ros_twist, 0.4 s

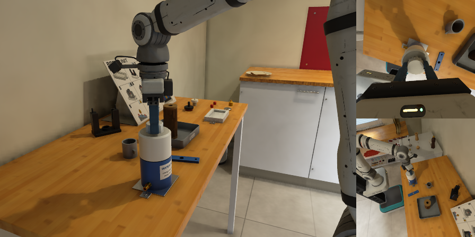R 478 -211 167, 0 0 -100, 32 -95 0, 42. Camera 265 350 395, 25 -91 -33, -97 -26 0

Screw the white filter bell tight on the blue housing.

twist: {linear: {x: -0.001, y: 0.001, z: -0.001}, angular: {x: 0.00, y: 0.00, z: -1.04}}
gripper: {position: 0.033}
